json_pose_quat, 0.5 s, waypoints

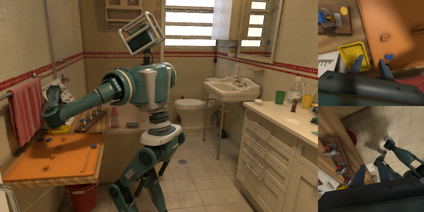R 421 -162 140, -14 20 -97, -81 -58 0, 34. L 461 313 80, 6 1 -100, -28 96 0, 45. Base. Camera -722 993 590, 53 -79 -30, -83 -56 2
{"right": {"position": [0.421, -0.162, 0.140], "rotation": [0.056, -0.883, 0.453, 0.108], "gripper": 0.034}, "left": {"position": [0.461, 0.313, 0.080], "rotation": [0.032, -0.140, 0.990, 0.002], "gripper": 0.045}, "base": [0.000, 0.000, 0.000]}

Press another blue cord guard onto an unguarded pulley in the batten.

{"right": {"position": [0.420, -0.162, 0.140]}, "left": {"position": [0.446, 0.378, 0.046], "rotation": [-0.001, -0.257, 0.966, -0.001]}}
